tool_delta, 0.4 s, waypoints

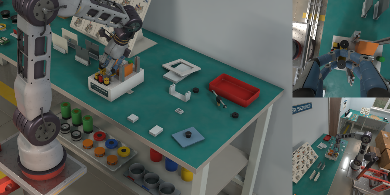R -125 979 1517, -32 93 20, 52 0 86, 0, tips 18 -7 143, 18 4 141, -18 17 146, -18 -17 146. Base. Camera 1100, 1 59 80, 100 -2 0

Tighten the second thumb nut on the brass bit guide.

R500502500494500516501t500511493i500484491m500468483r500530485 B500500500
